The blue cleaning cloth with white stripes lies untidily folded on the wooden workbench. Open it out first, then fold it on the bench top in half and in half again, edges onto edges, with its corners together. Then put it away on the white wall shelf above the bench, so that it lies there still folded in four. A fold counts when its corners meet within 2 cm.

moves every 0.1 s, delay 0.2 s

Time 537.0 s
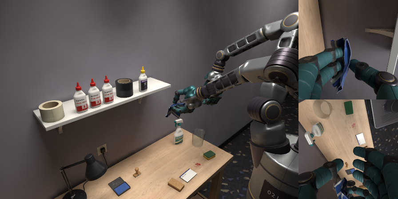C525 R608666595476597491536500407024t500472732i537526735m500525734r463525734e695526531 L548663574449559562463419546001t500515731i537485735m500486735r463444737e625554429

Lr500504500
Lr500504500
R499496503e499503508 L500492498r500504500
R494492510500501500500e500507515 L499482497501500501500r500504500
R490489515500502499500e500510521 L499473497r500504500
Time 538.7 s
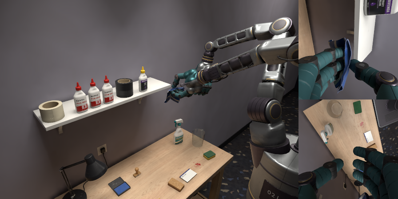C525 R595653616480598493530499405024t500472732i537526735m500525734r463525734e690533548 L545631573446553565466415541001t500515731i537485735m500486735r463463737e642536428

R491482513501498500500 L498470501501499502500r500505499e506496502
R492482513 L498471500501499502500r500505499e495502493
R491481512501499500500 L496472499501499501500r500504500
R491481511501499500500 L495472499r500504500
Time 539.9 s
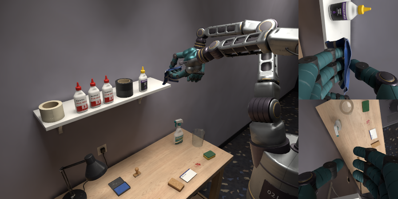C525 R583632634481598492535499407024t500472732i537526735m500525734r463525734e676536558 L539597575442548566469412537001t500515731i537485735m500486735r463478736e645533421

hold
hold
hold
hold
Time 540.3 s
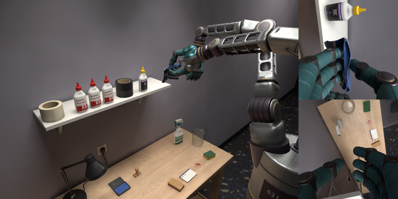C525 R582630635481598492536500407024t500472732i537526735m500525734r463525734e674536558 L539594575442547566469412536001t500515731i537485735m500486735r463481735e645533421

R501499500
R501499500 L501499499
hold
hold
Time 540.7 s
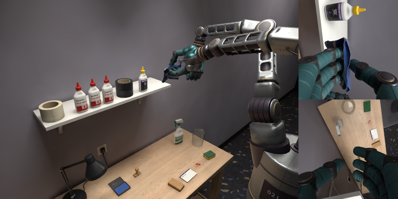C525 R582630635481598493536500407024t500472732i537526735m500525734r463525734e674536558 L539594575442547567469412535001t500515731i537485735m500486735r463481735e645533421

hold
hold
Lr500502501
hold
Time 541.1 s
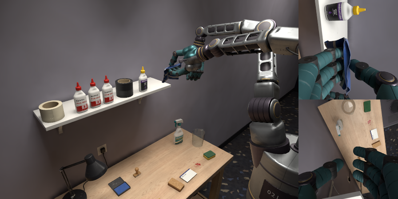C525 R582630635481598493536500407024t500472732i537526735m500525734r463525734e674536559 L539594575442547567469412535001t500515731i537485735m500486735r463481735e645533421

Lr500503500
Lr500504499
Lr500504499
hold
hold
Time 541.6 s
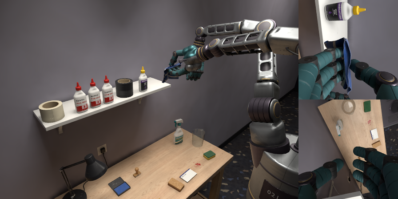C525 R582630635481598493536500407024t500472732i537526735m500525734r463525734e674536559 L539594575442547567469412536001t500515731i537485735m500486735r463484735e645533421

hold
hold
R501498499 L500498500
R501496499500500501500 L494498507
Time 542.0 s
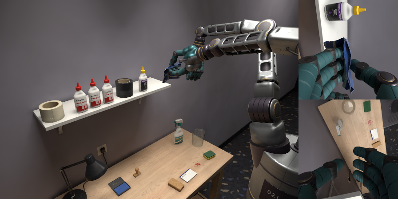C525 R582630635481598493536500407024t500472732i537526735m500525734r463525734e674536559 L539594575442547567469412535001t500515731i537485735m500486735r463486735e645533421

R500495498499500502500 L487498515
R499494499499500503500 L483499519
R499495499 L482498520
R500494499499500502500 L483497520
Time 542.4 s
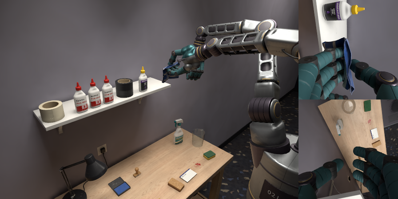C525 R582629635480598492536500407024t500472732i537526735m500525734r463525734e675536559 L536594578442547566469412536001t500515731i537485735m500486735r463486735e641536423

R500493497499500503500 L484496519
R501493498499500503500 L484496518
R501493498499500502500 L484496518
R501494498498500502500 L483497519
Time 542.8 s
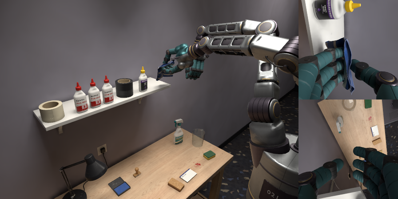C525 R580628635476597492536501407024t500472732i537526735m500525734r463525734e677537559 L528594587443548566469412537001t500515731i537485735m500486735r463486735e633545431

R500495498498500502500 L482499520
R500495499499499502500 L482500520
R500494499499499503500 L483501519
R500494498 L483502518
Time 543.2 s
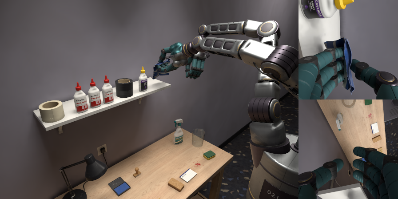C525 R580626635473596490535500406024t500472732i537526735m500525734r463525734e679538559 L521594596443549566468413537001t500515731i537485735m500486735r463487735e628554441

R501494497498500502500 L484503518
R499493497498500502500 L484504518
R500494498499500503500e503510510 L485505517
Re503510510 L490502511
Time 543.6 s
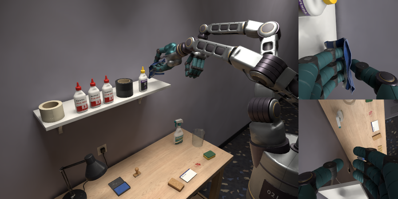C525 R580624635471595489536500407024t500472732i537526735m500525734r463525734e681539560 L513596604443549566468413537001t500515731i537485735m500486735r463487735e624565453

hold
hold
R501497497 L503497496501499501500
hold
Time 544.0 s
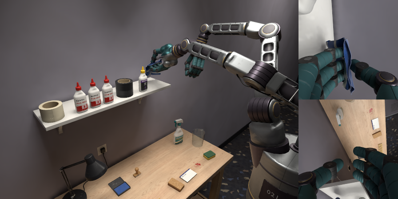C525 R579623635468594488536500407024t500472732i537526735m500525734r463525734e683541561 L508598610443548566469412536001t500515731i537485735m500486735r463487735e624573461

hold
hold
hold
hold
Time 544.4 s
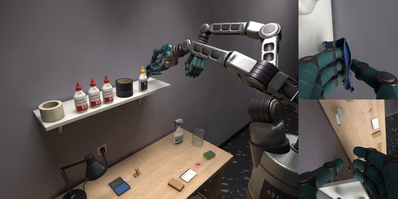C525 R579623635468594488536500407024t500472732i537526735m500525734r463525734e683541561 L509597609442547566469412536001t500515731i537485735m500486735r463487735e624572461

hold
R500498497
hold
hold
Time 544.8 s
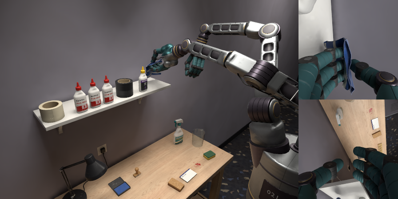C525 R579623635468594488536500407024t500472732i537526735m500525734r463525734e683541561 L509597610442547566469412536001t500515731i537485735m500486735r463487735e624572461

R501498499
hold
hold
L502499498
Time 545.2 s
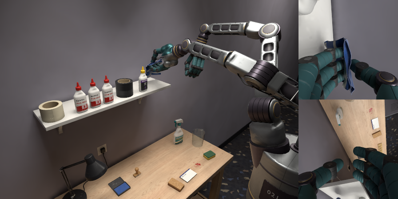C525 R579623635468594488536500407024t500472732i537526735m500525734r463525734e683541561 L509597609442547566469412536001t500515731i537485735m500486735r463487735e624572461

L502504497500498500500
L502510496500497500500
L502513497500497500500
L502513496500496500500
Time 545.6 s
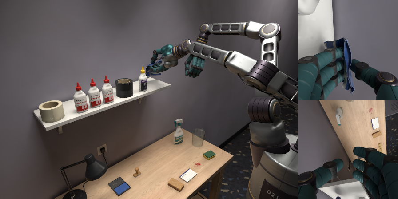C525 R579623635468594488536500407024t500472732i537526735m500525734r463525734e683541561 L509599609441547565468412535001t500515731i537485735m500486735r463487735e624572461

L504512494500496500500
L506511493500497500500
L508508491499497500500
L509508489499497500500
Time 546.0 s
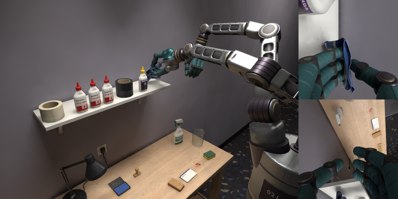C525 R579623635468594488536500407024t500472732i537526735m500525734r463525734e683541561 L509605608437547562467412533001t500515731i537485735m500486735r463487735e625569460

L510507489e507491501
L509508489e505493500
L509507489499499499500e503495499
L509508489499499499500
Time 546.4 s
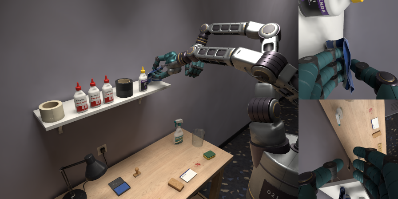C525 R579623635468594488536500407024t500472732i537526735m500525734r463525734e683541561 L512609604435546561467411532001t500515731i537485735m500486735r463487735e629562457

L509507489
L509508489
L509507490
L509508490
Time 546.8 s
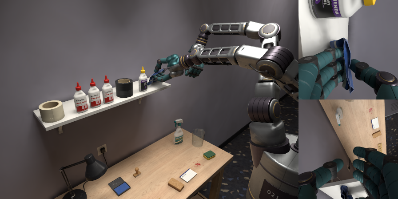C525 R579623635468594488536500407024t500472732i537526735m500525734r463525734e683541562 L515613600435546560466411532001t500515731i537485735m500486735r463487735e632557454

L510508490
L509509489
L509509490
L509508490
